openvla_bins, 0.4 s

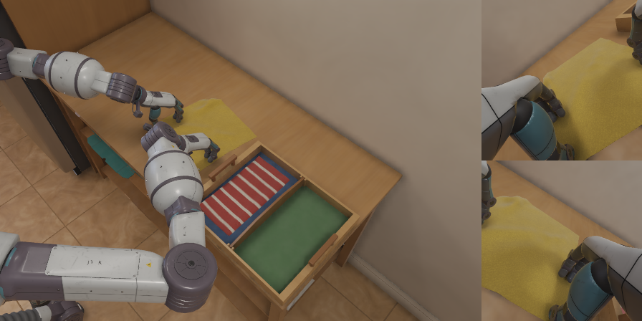R -147 1 1353, 2 59 81, 82 -47 32, 55, tips 21 20 153, 30 96 154, 6 96 154. L -273 -145 1460, 2 58 81, -82 47 -32, 54, tips 21 -21 153, 30 -96 155, 6 -96 154. Base. Camera 1114, -1 -59 -81

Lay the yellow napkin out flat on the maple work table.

128 128 128 129 127 128 28 129 147 124 128 115 126 128 120 126 129 127 129 128 128 128 88 128 126 128 128 131 128 128 129 128 128 128 128
